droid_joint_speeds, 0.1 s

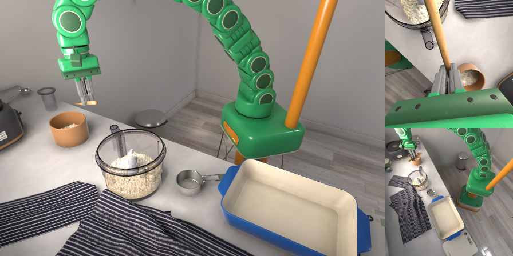R joints -1 14 -6 11 18 32 87, 730 177 184, -4 15 -99, 97 25 -1, 10. Camera 657 900 555, -27 -78 -56, -95 30 5

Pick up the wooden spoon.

[-0.15, 0.15, 0.26, -0.23, 0.29, 0.16, 0.22, 1.00]
